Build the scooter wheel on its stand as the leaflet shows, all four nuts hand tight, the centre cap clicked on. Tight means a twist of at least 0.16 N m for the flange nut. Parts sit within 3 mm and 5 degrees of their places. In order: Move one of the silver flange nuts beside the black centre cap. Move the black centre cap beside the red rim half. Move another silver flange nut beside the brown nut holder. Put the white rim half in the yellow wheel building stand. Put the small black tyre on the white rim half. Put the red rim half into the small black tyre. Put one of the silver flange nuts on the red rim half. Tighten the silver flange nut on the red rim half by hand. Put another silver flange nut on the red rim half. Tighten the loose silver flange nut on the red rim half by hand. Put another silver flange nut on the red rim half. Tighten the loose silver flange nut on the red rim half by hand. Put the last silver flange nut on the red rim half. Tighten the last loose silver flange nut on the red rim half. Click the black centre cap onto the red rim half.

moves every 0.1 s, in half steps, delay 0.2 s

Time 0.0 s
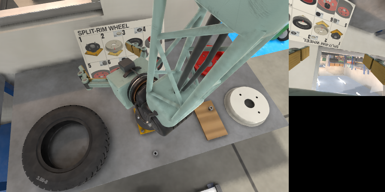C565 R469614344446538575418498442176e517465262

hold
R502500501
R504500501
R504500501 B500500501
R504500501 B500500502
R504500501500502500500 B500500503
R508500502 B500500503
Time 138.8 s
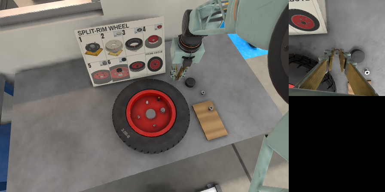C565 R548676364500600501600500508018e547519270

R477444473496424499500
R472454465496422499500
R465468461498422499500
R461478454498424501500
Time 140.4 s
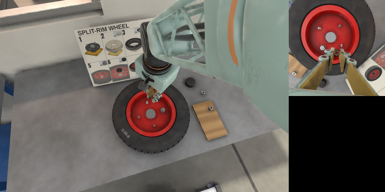C565 R512656323501600501423500564018e529494235

R454506450498428501500
R463516460498436501500
R476526474495456503500
R487530486497478503500
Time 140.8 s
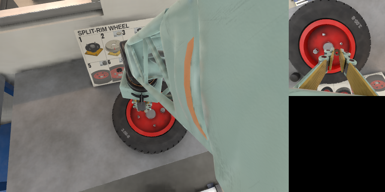C565 R501657311501600502401501511018e524491228

R495522495498492501500
R499506498
hold
hold
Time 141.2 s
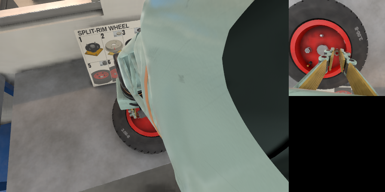C565 R497662307500600500401500489018e522492229

R499514502
R499526502
R499528502
R500518500
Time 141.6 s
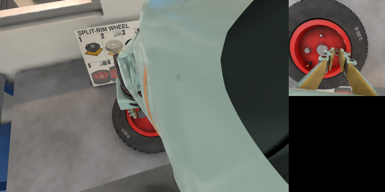C565 R497663307500600500401500489018e522492230

R500514500
R500514500
R500510500
hold
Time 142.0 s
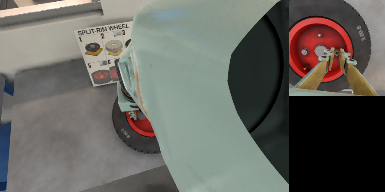C565 R497668307500600500401500489018e521494233

hold
R502502501500534500500
R502502501502570501500
R502502501500582500500
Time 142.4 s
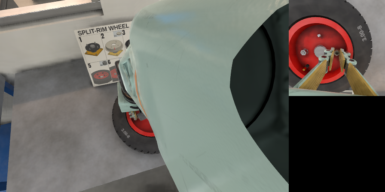C565 R497669307500600500401500489018e520495234

R501502502500582500500
R501502502500582500500
R502502501502582501500
R502502501500582500500
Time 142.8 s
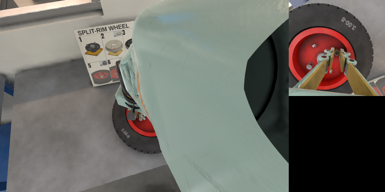C565 R497669307500600499410500544018e521495234

R504502501500582500500
R504502501501582498500
R504502501501582498500
R504502501500580500500
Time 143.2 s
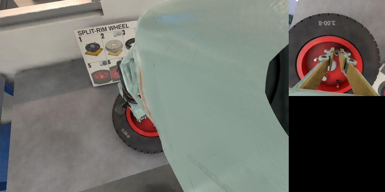C565 R497669307499600500454500589018e521494234

R504502501500578500500
R504502501501578498500
R504502501499578498500
R504502499500578500500
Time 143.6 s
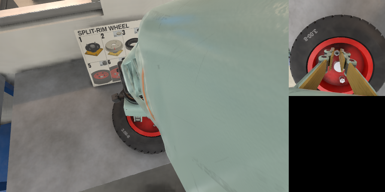C565 R497669307499600500513500599018e521494234

R504502499500580500500
R504502499501580498500
R504502499499578498500
R504502499498578499500
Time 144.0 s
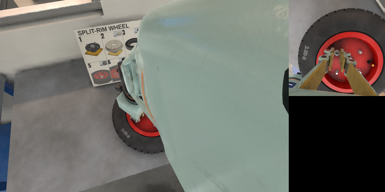C565 R497669307499600501567500574018e521494234

R504502499498578499500
R504502499499578498500
R502500499501578498500
R502502499501580498500
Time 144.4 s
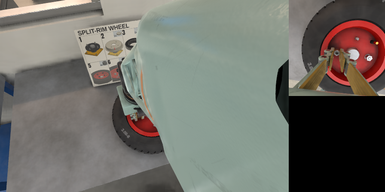C565 R497669307499600500597501523018e521494234

R502502499500580500500
R502502499498578499500
R502502499498578499500
R502502499498578499500
